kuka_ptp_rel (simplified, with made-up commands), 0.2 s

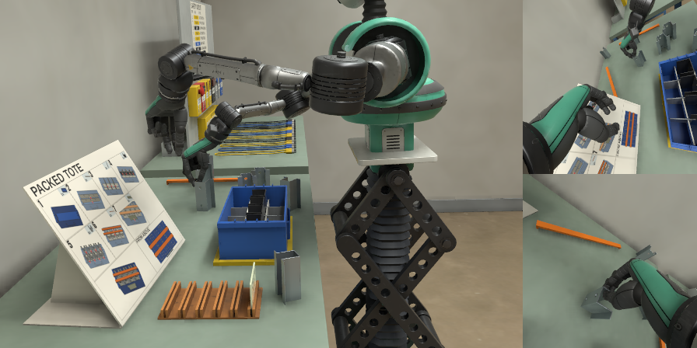R joints 53 36 -69 103 25 -81 72, 512 -99 87, 0 0 -100, 99 -16 0, 0, tips 15 41 124, 22 53 126, 7 52 125, -10 40 63, -21 39 57. L joints 80 71 -71 99 108 -67 -35, 484 265 264, 0 0 -100, -51 86 -1, 24, tips 15 -27 124, 24 -67 125, 6 -66 125, -10 -40 66, -22 -39 59. Torso joints 357. Base. Camera 215 1448 507, 7 -97 -25, -100 -6 -4

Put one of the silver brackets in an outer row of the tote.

R: PTP_REL {A1 0.68, A2 0.16, A3 0.73, A4 0.90, A5 0.89, A6 -1.27, A7 -0.48}
R: SET_index({index_x -0.8, index_y -0.3, index_z -1.1})
R: SET_ring({ring_x 0.0, ring_y 0.0, ring_z -1.3})
R: SET_little({little_x -0.2, little_y 0.1, little_z -1.1})
